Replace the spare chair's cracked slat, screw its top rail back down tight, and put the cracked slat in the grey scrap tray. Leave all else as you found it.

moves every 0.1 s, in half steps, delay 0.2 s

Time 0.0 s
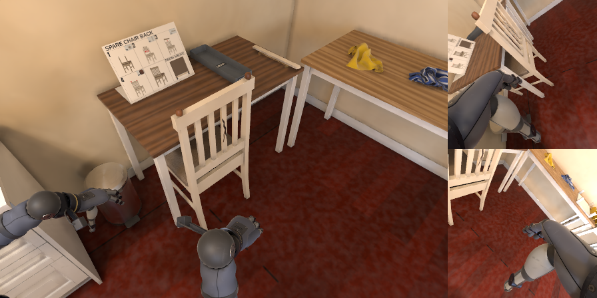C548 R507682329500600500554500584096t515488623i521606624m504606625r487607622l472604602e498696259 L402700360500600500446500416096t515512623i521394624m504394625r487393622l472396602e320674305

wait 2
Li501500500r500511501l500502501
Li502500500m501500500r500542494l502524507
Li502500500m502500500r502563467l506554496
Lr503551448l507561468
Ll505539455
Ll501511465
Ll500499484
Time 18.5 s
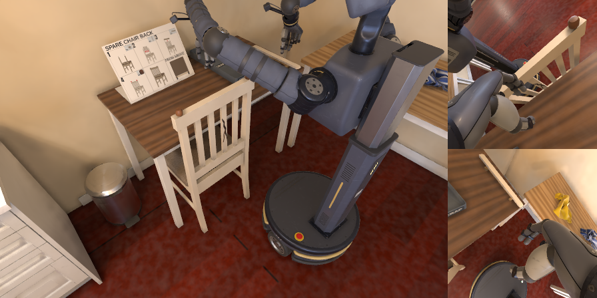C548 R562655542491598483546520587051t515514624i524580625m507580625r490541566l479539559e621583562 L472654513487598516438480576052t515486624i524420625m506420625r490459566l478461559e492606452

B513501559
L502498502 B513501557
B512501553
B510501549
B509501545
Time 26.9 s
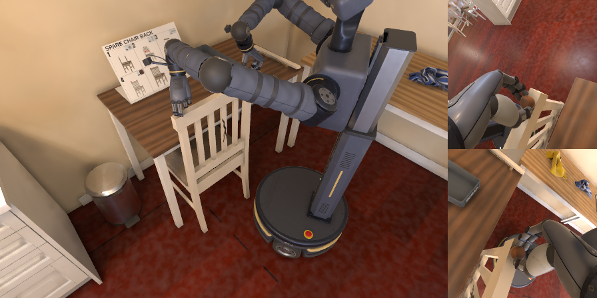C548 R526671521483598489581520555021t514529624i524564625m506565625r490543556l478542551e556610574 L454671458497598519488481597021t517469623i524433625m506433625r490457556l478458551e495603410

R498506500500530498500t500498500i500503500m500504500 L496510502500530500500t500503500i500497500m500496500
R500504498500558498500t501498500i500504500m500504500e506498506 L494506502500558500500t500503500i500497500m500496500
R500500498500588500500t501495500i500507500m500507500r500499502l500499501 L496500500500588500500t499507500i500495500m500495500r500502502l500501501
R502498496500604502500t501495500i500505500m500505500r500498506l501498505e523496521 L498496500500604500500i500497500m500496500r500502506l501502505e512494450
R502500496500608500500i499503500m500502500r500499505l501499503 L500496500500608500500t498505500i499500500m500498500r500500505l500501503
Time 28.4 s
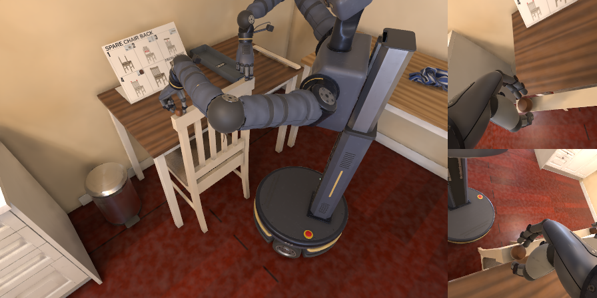C548 R525672520502598520490520403037t515520624i524573625m506573625r490540565l479539559e579601587 L454672459517598489582480446037t515479624i523427625m506427625r490459565l478460559e501612379

R498500502500600502500 L504500500500602500500
R498500502500600500500 L504500500500600500500
R498500502500598500500e514390372 L504500500500598500500
R498498504500592500500 L502500500500592500500
R500498504500586500500e502440386 L502500498500586500500e479506545
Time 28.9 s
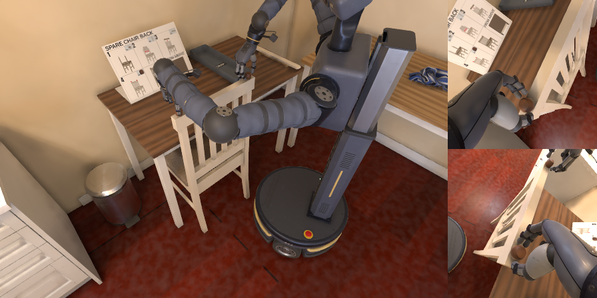C548 R525672521518598508411520459037t515520624i524573625m506573625r490540566l479539559e589572566 L454671459499598480495480402037t515479624i523427625m506427625r490459566l479461560e496623383

R500500502500590500500e491466416 L502500498500590500500
R500502506500600500500e480486449 L502500500500600500500
R500502506500608500500e467506483 L500502500500606500500e482494563
R500500502500610500500e454522509 L500502498498608500500
R502500502500608500500e445532524 L500500496498608500500
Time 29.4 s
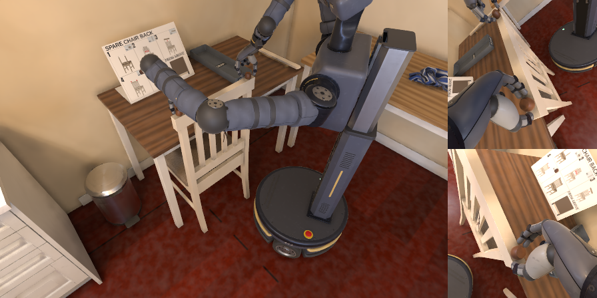C548 R525672521519598493408520534037t515520624i524573625m506573625r490540566l479539559e588563547 L454671459485598487427480435037t515479624i523427625m506427625r490459566l479461560e492624393

R504500500500608500500e437544532 L500500496498608500500
R504502500500608500500e433554538 L498500496498608502500e497484538
R504502500500608498500e435560540 L498500498500608502500e503468528
R502500500500580498500e457544525 L498498498498578500500
R502500500500536498500 L500498498498534500500
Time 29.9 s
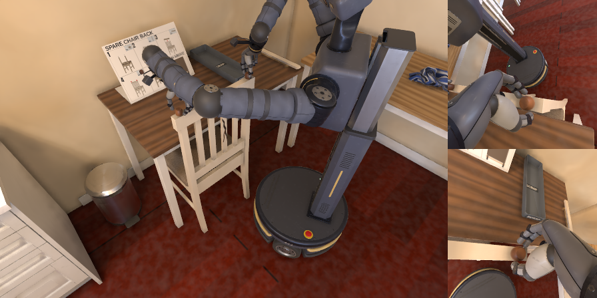C548 R525672521503598481481519596037t515520624i524573625m506573625r490540566l479539559e573572553 L454671459481598506406480528037t515479624i523427625m506427625r490459566l479461560e489621407

L502500498500508500500
hold
hold
Rt500508500i500491500m500491500 Lt500492500i500509500m500508500
R500500500498498500500t500511500i500489500m500489500 L500500500500498500500t500490500i500512500m500511500
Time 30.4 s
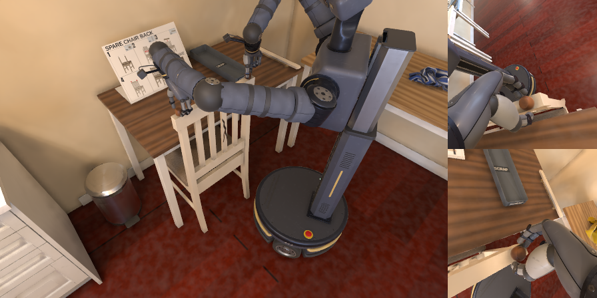C548 R525672521497598481517519597037t515520624i524573625m506573625r490540566l479539559e568578556 L454671458484598512422480560037t515479624i523427625m506427625r490459566l479461560e489618409

R500500498498496502500t500511500i500489500m500489500 L502500500500496500500t500490500m500511500
R500500500500494502500t500498500i500495500m499500500 L502500502500494500500t500502500i500501499m500499499
R500502500500486500500t500504498i499498499m500497498 L500502502500486500500t501494498i499502498m500501498r500500498l500499498
R500502498500476498500t500512497i499495498m500494497r500500497l500501498 L500502502500476500500t501486496i499505497m500503497r500500497l500500497
R500502498500448500500t501520495i498492497m500491497l501500497 L502500502500450500500t501487496e502498492
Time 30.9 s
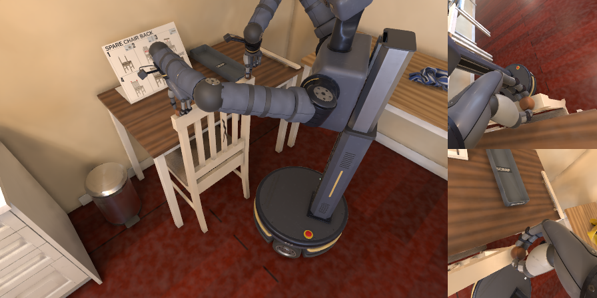C548 R525672521497598481513520597025t516525625i524564626m506566626r490540566l479539559e568578557 L454671458484598511420480556026t515474624i524433626m506434625r490459566l479461560e489619408

R498500500500414500500r500500497l501501497 L502500504500416500500t501490498i499507499m500505499r500500497l501500497
R498500500500394500500m500491497r500500497l501501498e532514553 L502498504500396500500t502488497i498508499m500505499r500500497e503504470
R498502500500390500500t500517495i499491497r500500497l501500498 L502500504500392500500t503487497m500505499l501499498
R500502498500388500500t499517495r500500497l500500498e542530569 L500500504500392500500t503484496i498508498r500500497l500500498e510498448
R500500498500388500500 L500500504502390500500t504483495m500505498l500500498
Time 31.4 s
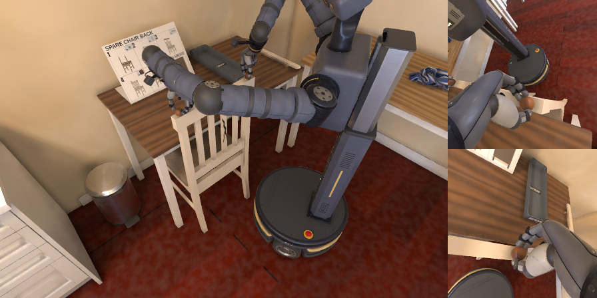C548 R525672521509598482457520588023t517527624i523565625m506565625r490540562l479540556e573580564 L454671459480598500402480503023t514472624i524434625m506435624r490460562l479461556e490619405

R502500498498388500500r500501497l500500498e542546569 L500500504502392500500t504482495i499510497m500507498r500499497l500500498e518494437
R502502498498390500500 L500500504502394500500l500499498
R502502498500394502500r500501498l500501498 L500500502500398500500e524488443
R502502496500400502500 L500500502500402500500r499499498l500499499
R502502496498402500500t499517495r500501498l500501498e502584550 L500500502500404502500e527480457
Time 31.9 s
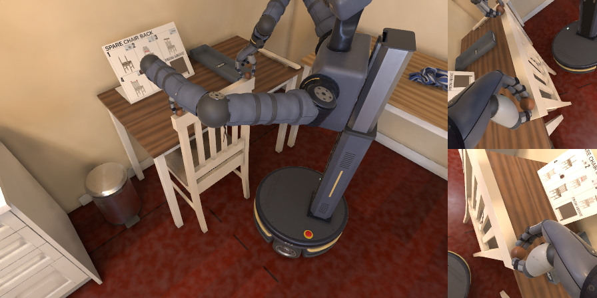C548 R525672520520598501402520497023t516527624i524564625m507565626r490541558l479540553e584593585 L454671459491598482455480413022t514472624i524435625m506436625r490459558l479460552e495617387

R502502498498400500500e486620550 L500500502500404502500
R502502500498398500500e477618537 L500502502500402500500t506481495i498508498r500499499l500499499
R504502502500398500500i499493498r499502499l500501500 L502502500500400500500
R502502502500398498500 L502502500500400500500e518456499
R502502502500398498500 L502502500500402500500t508481495r500499500
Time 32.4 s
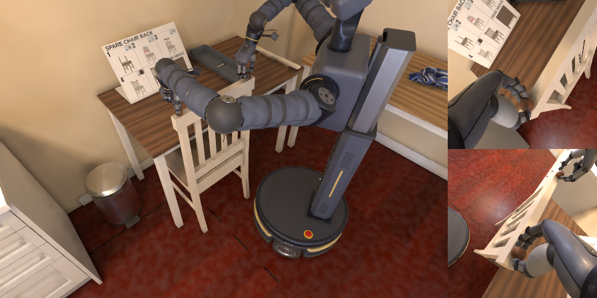C548 R525671520513598516438520424023t516527624i524563625m507565625r490542556l478541551e582614594 L453671459507598481533480408022t512473624i524436625m506436625r490458556l478459551e501612380

R504502504498398500500 L502502502498402500500e500484512
R502502504498396498500 L502502502498398500500e485514516
R502502504500390498500 L502502502500394500500
R502502504500388500500e443514464 L504504502498392500500
R500502506500388500500e447498460 L504504502498390500500
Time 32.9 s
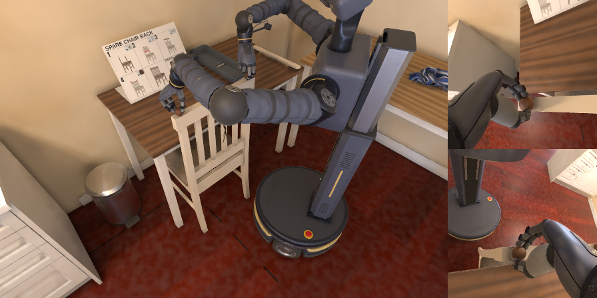C548 R526671520495598519526520406022t516527624i524564625m507565626r490543556l478542551e571623591 L453671458520598495594480473021t513471624i523435626m506434625r490457556l478458551e502607382

R500502506500388498500 L504504502498390500500t507483495i499510497m499509497
R498502506502388498500e459484461 L504504500498392500500
R498502506502386500500e471446459 L504506502498392498500
R498502506502386500500e483424459 L504506502498392498500
R496502506502388500500e487442464 L502506502498390498500
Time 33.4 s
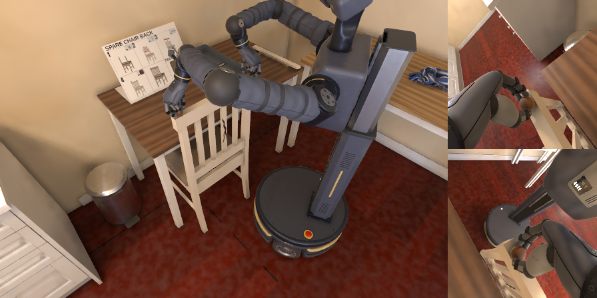C548 R526671521481598504595520476022t516527624i524564625m507565626r490543556l478542551e558624581 L454671458514598515571480567021t515470624i524434626m505434625r490457556l478458551e498602396

R496502504502388498500e493460476 L502506502498390498500
R496502504502418498500e500466484 L502506504498420498500
R498502502502462500500 L500506502500464500500
L498506502500492500500
hold
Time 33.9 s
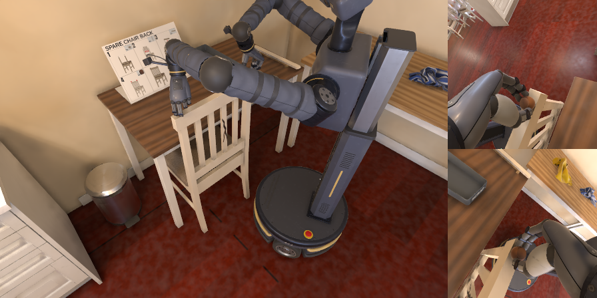C548 R526671521485598487573520565022t515527624i524564625m507565625r490543556l478542551e556610574 L454671458497598520487480597021t516470624i524434626m505435625r490457556l478458551e495602409

L498502502500500500500
Lt503484495i498512497
hold
hold
hold
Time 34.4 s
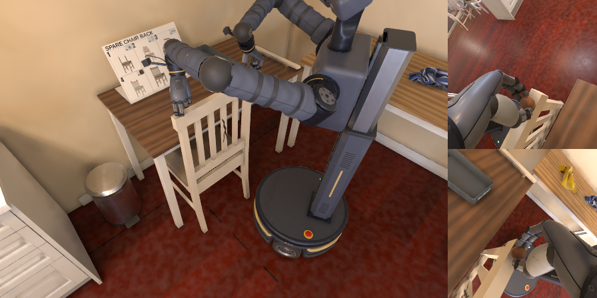C548 R525671521485598486570520569022t515527624i524564625m506565625r490543556l478542551e556609574 L454671458495598520482479596021t517471624i524434626m505435625r490457556l478458551e495602409

Ri498493498m499490496 L500500500500500500500
hold
Lt502484495
hold
Rt500511497i499495499m500493497 L498502502500502500500t501489497i499508498m501505498
R502502498500504498500t500503500i500499500m500498500 L498504502500504498500t500497500i500502500m500501500
R502502498500510498500t500499500i500501500m500501500 L496504502500512498500t500501500i500499500m500499500
R500502498500524500500t500498500i500502500m500503500 L496506502500524498500t500502500i500498500m500497500
R500502498500544500500t500497500i500503500m500504500 L496504500500544500500t500504500i500497500m500496500
R500500496500576500500t500495500i500506500m500507500r500499501l500500501e506498506 L496502500500576500500t500505500i500495500m500495500r500501501l500500501
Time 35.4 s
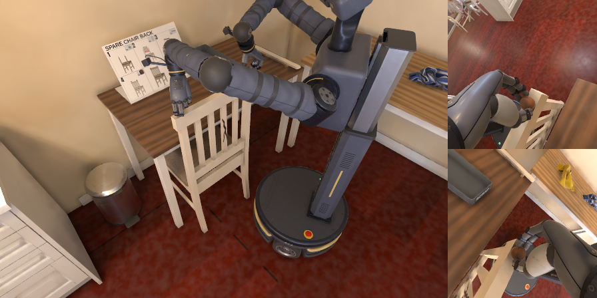C548 R526671521485598487574520565025t515525624i524565625m506566626r490543556l478542551e556609574 L454671458497598520488480597024t517472624i524432626m505434625r490457556l478458551e495603409

R502500496500602500500i500506500r500498504l501498503 L496500502500600500500t499507500i499495499m500494500r500502503l500502504e511492460
R502498496500612500500r500499503l501497504e523496521 L498498502500608502500t499505500i499497499m501496500r500501503l500501503
R500500496500612500500t500499500r500498506l500499504e531496529 L498498502500610502500r500502506l501502505
R500500498500612502500r500499504l500500502e539492531 L498500504500610500500r500500504l501500503
R498498498498612502500r500500504l500500502 L498500504500610500500t499500500r500501503l500500503
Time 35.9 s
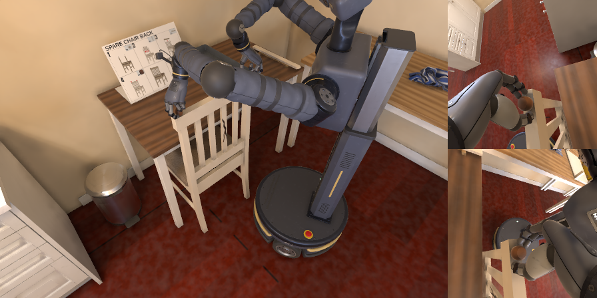C548 R526672521481598503597520489037t515520624i524572625m506573626r490542559l478540554e560608578 L454671458513598516563480575038t516479624i524426625m506427625r490458559l478460554e498602397

R498498498498612500500r500500502e551488534 L500500502500610500500i500501500r500500502l500500502e514524436
R498498498500612500500r500500502l500500502 L500500502500610500500r500500502
R498500498500610500500r500500502e557472524 L500498504502608500500r500500502
R496500500498608502500r500500502l501500502 L502500502502604500500r500500502l501500501
R496500500500604502500e554458508 L502500502502602500500e503530472
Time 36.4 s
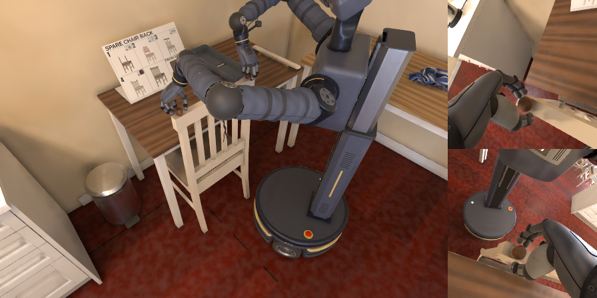C548 R525671520493598519538520410038t515520624i524573625m506573626r490541564l478540557e573604586 L453671459520598496597480484038t515480624i523427625m506427625r490459564l478460558e501609382

R498500500500602500500 L502500502500600500500l500500501
R498500502500602500500l500499501e545432477 L502500502500600500500e488550494
R498500502500602502500 L502502500500600500500e480560507
R498500502500602502500e532396423 L502502496502602500500
R498498500500602500500 L502500498502602500500
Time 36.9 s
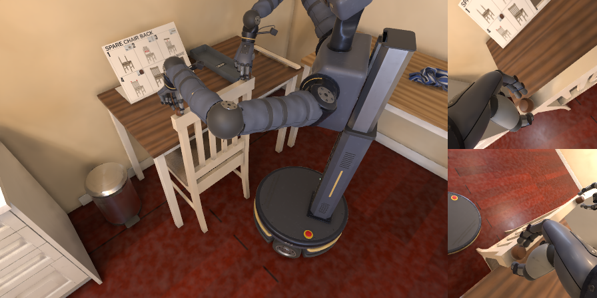C548 R525672521510598518454520414038t515520624i524573625m506573626r490541566l479540559e584593584 L454671459510598482550479416038t515480624i523427625m506427625r490459566l478460559e500617378

R498498502500598500500 L502500500500594500500
R500500504500586500500e506426382 L504502500500584500500
R500500502500578500500e501456412 L504500500500576500500
R500500504500582500500e494472430 L504500500498580500500
R500500506500594500500e483488455 L502500500498590500500e482494555
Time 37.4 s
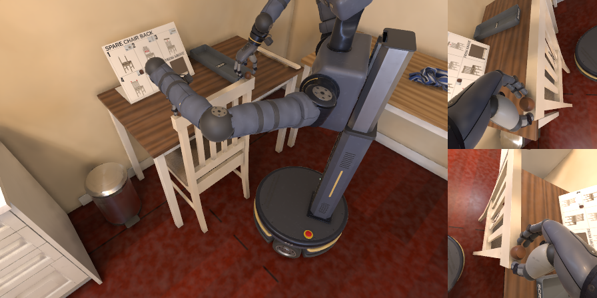C548 R525672521520598503403520484038t515520624i524573625m506573626r490541566l478539560e589567557 L454671459493598482466480408038t515480624i523427625m506427625r490459566l478460559e494625386

R500500504500602500500e470506491 L502500498500600500500
R500500502500608500500e453526519 L502500498500606500500
R500500502500612500500e439540534 L500502498498610500500
R504502502500614500500e431554542 L500502498498610500500e494484550
R504502500500614500500e433556534 L500500498500610500500e499470538
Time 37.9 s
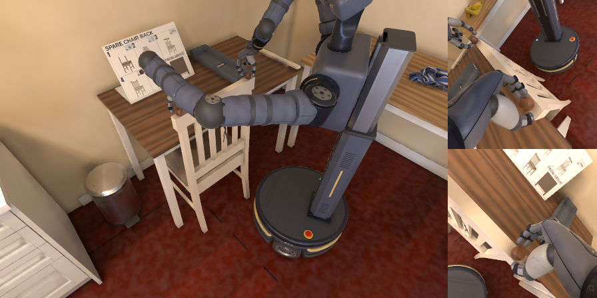C548 R525671521515598486427520565038t515520624i524573625m506573626r490541566l478539560e583566549 L454671458481598494407480468038t515480624i523427625m506427625r490459566l478460559e490625399

R506502500500614498500e441550520 L500498496500610500500e503468528
R506502498500596498500 L500498496498594500500e506472514
R502502498500552498500 L500500498498550500500
R500500498 L500500498500514500500
L500500500
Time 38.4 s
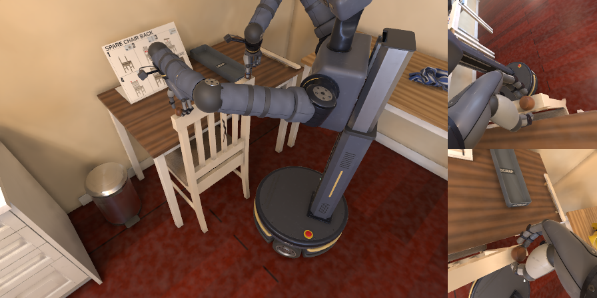C548 R525672521496598481517520597038t515520624i524573625m506573626r490541566l478539560e568577555 L454671459484598512423480560038t515480624i523427625m506427625r490459566l478460559e489618408

hold
hold
R500500500500498500500t500503500i500498500m500497500 L502500500t500498500i500502500m500503500
R500498500500496500500t500511500i500489500m500489500 L502502500500498502500t500489500i500510500m500511500
R500498500500494500500t500512500i500488500m500487500 L500500500500494502500t500488500i500511500m500512500
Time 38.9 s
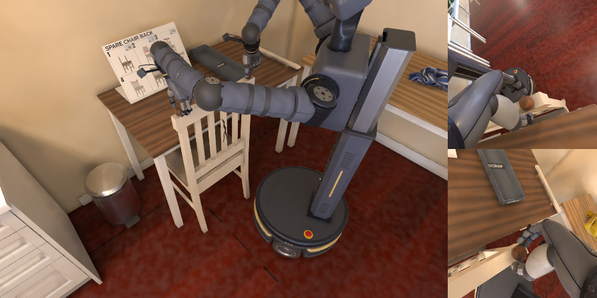C548 R525672521495598481524520595038t515520624i524573625m506573626r490541566l478539560e567577554 L454671459485598513427480565038t515480624i523427625m506427625r490459566l478460559e490618409

R500500502500492500500t500501500i500499500m500499500 L500500500500490500500t500497500i500503500m500502500
R502500502500482500500t501506498i499500499m500499498r500500499l501500499 L500500500500482500500t501497499i499501499m500500499
R500500500500468500500t501514495i499497498m500496496r500500497l501500497 L498502500500468500500t502489496i499504498m500503497r500500497l501500498
R498500502500436500500t501519495i499493498m500493497 L500502502500436500500t502483495i499508498m500507497e500502494
R498500502498404500500t500517495r500500497l501501497 L502500502500406500500i499508498r500500497l501500497
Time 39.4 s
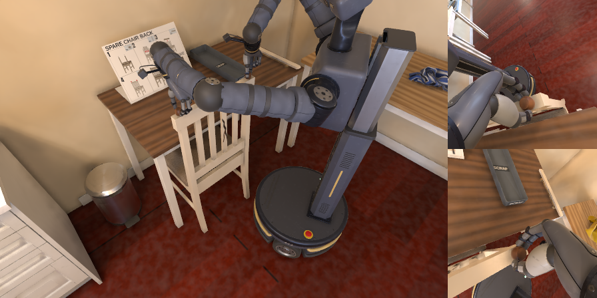C548 R525672521497598481515520597027t516525625i524566625m506567626r490541566l478539560e568577555 L454671458483598512422480559026t514474625i524432626m506433626r490459566l478460559e489618408

R498498502498388500500t500518495i499493498m500492498r500500497l501501497 L500500502500392500500t503483495i499509497m500509497r500500497
R498500500500384502500 L500500504500390500500i499509498l501500498e507502458
R498500500500386502500t499518495r500500497l500500498 L498500504500388500500r500500497l500500498
R500500498500386500500l500500498e544540571 L498500504502388500500r500500497l500500498e516496441
R500500500500388500500r500501497l500500498 L498500504502390500500
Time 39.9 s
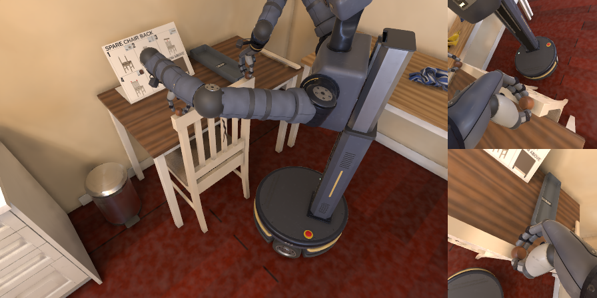C548 R525672521513598484437520575023t517527624i524565625m506565625r490540561l479540555e575581568 L454672459480598495404480482023t514472624i524434625m507434625r490459561l479460556e490620402

R500502500500390500500e538552563 L498500504500394500500t504482495m499508497r500499497l500499498e522490437
R500502500498394502500t498517495m500492497r500501498l500501498 L498500502500398500500
R500502500498398502500 L498502502502400502500e526482447
R500502500500400500500e500586550 L500502502502404502500r499499499l500499498
R500502500500402500500r500501499l500501499e483616549 L500502502500406500500
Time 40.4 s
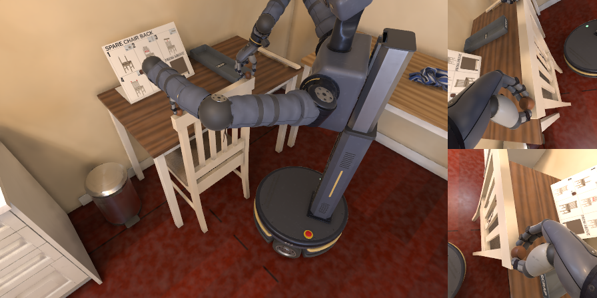C548 R525672520520598503403520484023t517527624i524565625m506566625r490541558l479540552e584594585 L453671458494598480465480409023t514472624i524434625m506435625r490459557l479460553e495618387

R500502502498404500500e475624537 L498502502500408500500
R500502502498404498500e467602517 L498502502500406500500
R500502502500402498500 L498502502500404500500
R502502502500400500500 L500504502500404500500
R502502502498400500500 L500504502500404502500t506482495m500507498r500499499e502480514
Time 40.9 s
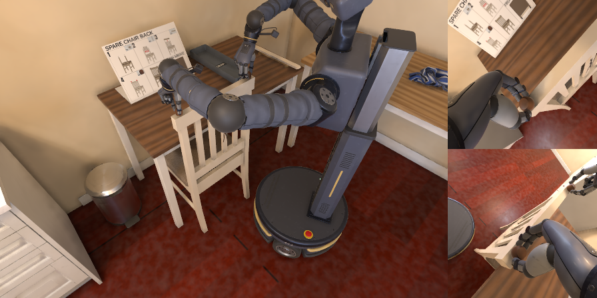C548 R525671520508598519462520410023t517527624i524565625m506566625r490542556l478542551e578622595 L453671458513598484557480421023t513473624i524435625m506435625r490458556l478459551e502608380

R502502504498396498500 L500504500498400500500e488508516
R502502504500390498500 L500504500498394500500e479512529
R502502504502386498500e445502464 L500504500498390500500
R502502504500384500500e447494460 L502506500498388500500
R502502504500384498500 L502506502498388500500
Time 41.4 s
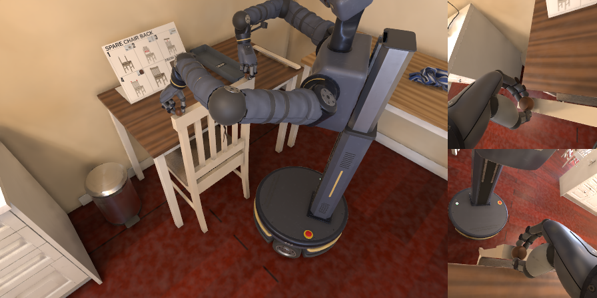C548 R526671520491598518545520413023t516527624i524565625m506566625r490542556l478542551e568627590 L453671458520598499597480491023t514473624i524435625m506435625r490457556l478459551e501607383

R500502504502386498500e459476459 L502506502498388500500
R498502502502386500500e475428459 L502506502500390500500e486490568
R498502504502386500500e487408458 L502506504500390500500
R498502504500386498500e489440466 L502506504500388498500t507481495
R496502504500386498500e491470476 L500506504500390498500
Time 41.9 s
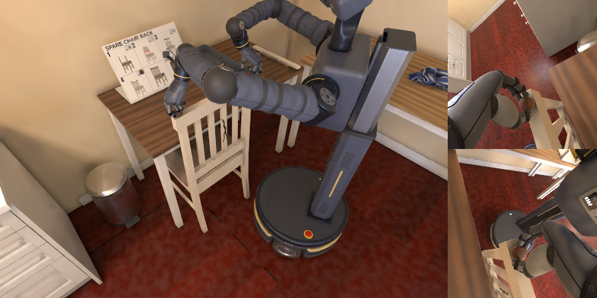C548 R526671521479598500598521498023t516527624i524565625m506566625r490542556l478542551e557620579 L454671458511598517557480580023t514473624i524434625m506435625r490457556l478459551e497602399

R498504502502414498500 L500506504498418498500
R500504500502460500500 L498506504498462500500
Lt505483495i498510497
hold
R498500500500500500500 L498502500500500500500
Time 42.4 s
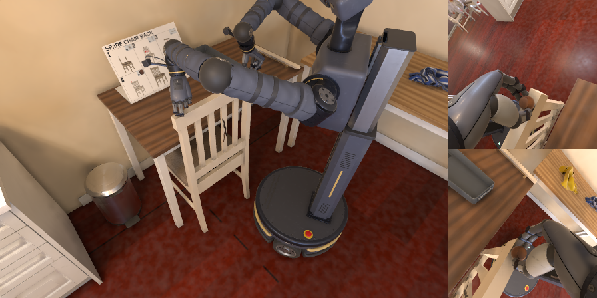C548 R525671521485598486568520570023t516527624i524564625m506566625r490542556l478542551e555611574 L454671458496598519483480597023t515472624i524433626m506435625r490457556l478459551e494603410

hold
hold
hold
hold
L500500500500500500500
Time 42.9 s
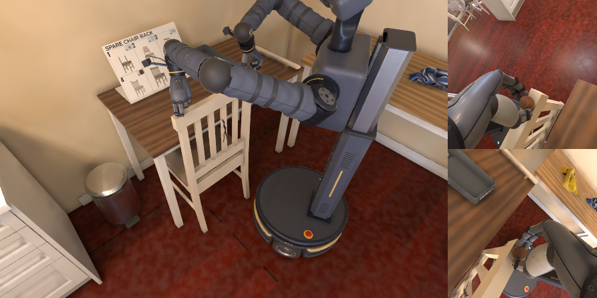C548 R525671521485598486568520570023t516527624i524565625m506566625r490542556l478542551e556611574 L454671458495598519482480596023t516472624i523433625m506435625r490457556l478459551e495603410

hold
hold
hold
R500502500500502500500t500511497i499496499m500494498 L498504500500504500500t501489497i499507498m500504498
R502502500500508498500t500503500i500499500m500499500 L496506498502508498500t500497500i500502500m500501500
R502502498500520498500t500499500i500501500m500501500 L496506498502520498500t500501500i500499500m500499500
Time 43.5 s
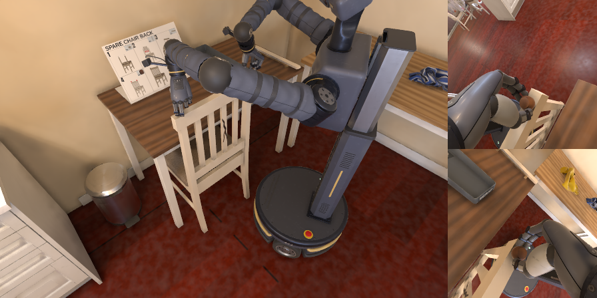C548 R525671521485598486568520570023t516527624i524565625m506566625r490542556l478542551e556611574 L454671458495598519482480596023t516472624i523433625m506435625r490457556l478459551e495603409

R502504498500538500500t500498500i500503500m500503500 L494506500500538500500t500502500i500497500m500497500
R502502498500570500500t500497500i500504500m500504500e506498506 L494504502500568500500t500503500i500496500m500496500
R502500498500598500500t500496500i500505500m500505500r500500501l500500501 L496500502500596500500t500505500i500495500m500494500r500500501l500500501
R502498496500610500500t500496500i500505500m500504500r500500503l500499503e521496519 L498498502500608500500m500494500r500501504l500501503e514494448
R502500496500614500500r500499503l501497504 L498498502500610500500t499503500l501503504
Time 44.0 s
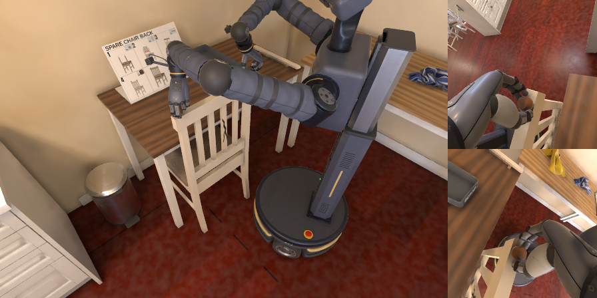C548 R526672521482598491587520545029t515524624i524568625m506569625r490542556l478542551e556612575 L454672458503598520513480597029t516475624i524430626m506432625r490457556l478459551e495603406

R500498496500614500500t500499500r500498507l500499504e535494529 L498496502500610502500m501499500r500502506l501502505e516506435
R498500496498614500500l500499502 L498498502500610502500r500500504l500501503
R496498496500614502500l500500502e549486535 L500498504500612500500r500500504l500500502e514522436
R498500498500614500500r500500502e555478532 L500500504500612500500r500500502l500500502
R498498500498612502500r500500502l501500502 L502500502502608500500r500500502
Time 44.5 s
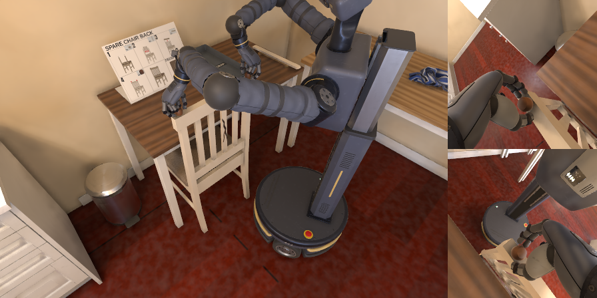C548 R525672520484598512582520446037t515520624i524572625m506573625r490540563l478540555e564611582 L453672458518598508590480539037t515479625i524427626m506427625r490459562l478461556e499605391

R498498500498608502500e561474524 L502500502502606500500l501500502
R496498502500606500500l500500502 L502500502500604500500r500500501l501500502
R496500502500604500500l500500502e552452500 L502500502500600500500r500501501e498528484
R498500500500602502500 L502502502500598498500e490538496
R498500502500600502500 L502500502500598500500r500501501e482556505
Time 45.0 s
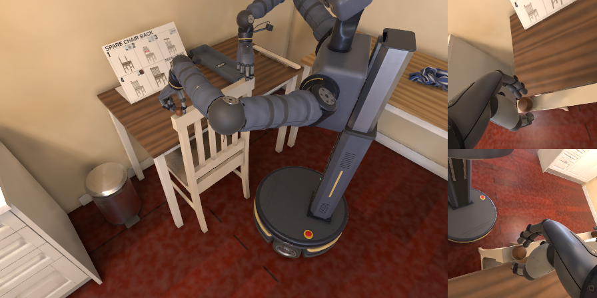C548 R525671521504598520484520403037t515521624i524572625m506573625r490540566l479539558e581601588 L454671458515598486574480436037t515479625i524427626m507427625r490459565l479461559e501615378

R498500502500598500500 L502500500502596500500
R498500500500596500500e522408431 L502500498502594498500
R500500500500596500500 L504500500500594500500
R500498502500596500500e507402388 L504500500500594500500
R500498504500596500500 L504500500500592500500
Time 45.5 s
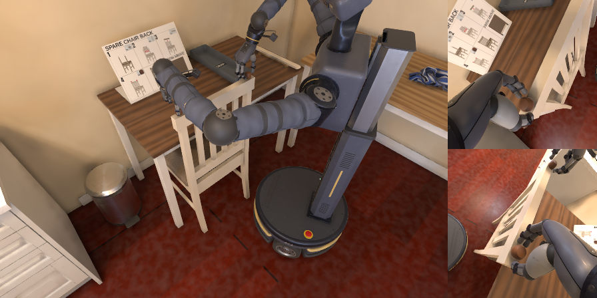C548 R525672521517598511417520448037t515521624i524572625m506573625r490540566l479539559e588583578 L453671459501598480504480402037t515479625i524427626m507427625r490460566l479461560e497624381

R500500504500598500500e494438384 L502500498500594500500
R500500504500602500500e482476435 L502502496500598500500e482494557
R500500504500606500500e464510489 L502500498500602500500
R502500506500610500500e447532522 L502498500498606502500
R502500504500614500500e435548534 L500500500498610502500
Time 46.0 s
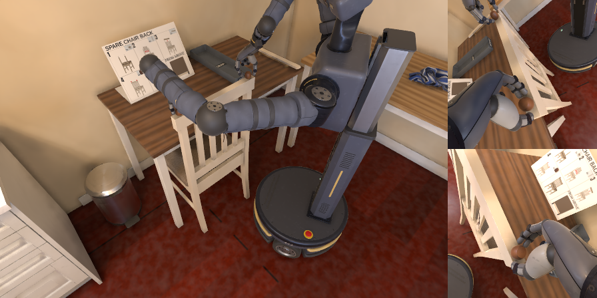C548 R525671521519598493408520534037t515521624i524572625m506573625r490540566l479539559e588565552 L454671458485598487426481436037t515479625i524427626m507427625r490460566l479461560e491625394

R502500500500614500500e436542516 L498500498498612500500e494484550
R504500498500614500500e442534498 L498502496498612500500e499468540
R506500496500614498500e446536500 L498498494500610500500e503464528
R504500498500592498500e460528501 L498498496500590500500e506466516
R502500500500548498500 L500498500498546500500
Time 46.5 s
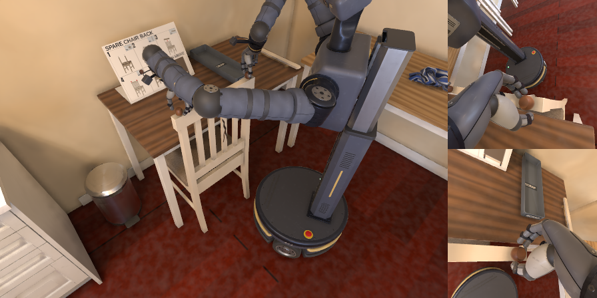C548 R525671521500598480496520598037t515521624i524572625m506573625r490540566l479539559e570576556 L454671458482598508411480541037t515479625i524427626m507427625r490460566l479461560e489619408

L500500500
hold
hold
R500500500500498500500t500508500i500494501m500493500 L502498500t500492500i500508500m500507500
R500500502500496500500t500512500i500490501m500488500 L502498500500498500500t500488500i500513500m500512500
